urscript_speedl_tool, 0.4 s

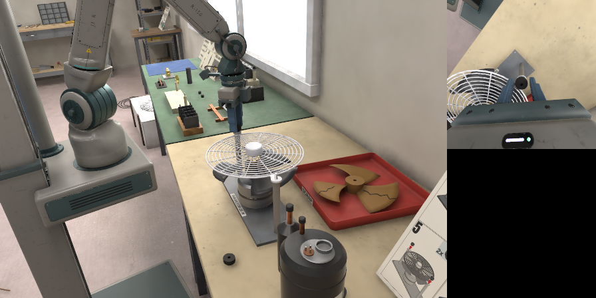R 4 384 928, 0 100 0, 40 0 92, 34. Camera 560, -4 44 90, 100 8 0

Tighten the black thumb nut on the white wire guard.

speedl(in_tool([0.000, 0.000, 0.000, 0.00, 0.00, -0.03]), a=5)
rq_move(222)
